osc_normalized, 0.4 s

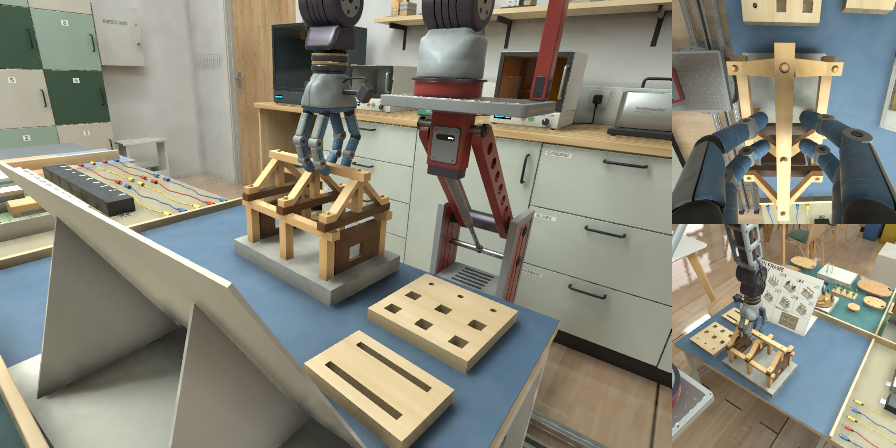R 594 3 206, 0 0 -100, 100 0 0, 34, tips 18 -25 146, 18 25 146, -18 25 147, -18 -25 146. Base. Camera 1093 470 356, -70 -62 -36, -67 74 3

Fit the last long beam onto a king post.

[0.001, 0.019, 0.223, 0.000, 0.000, 0.000, 0.19, 0.000, -0.065, 0.000, 0.000, 0.060, 0.002, 0.000, 0.066, -0.001, 0.000, -0.065, 0.000, 0.000, 0.000, 0.000]
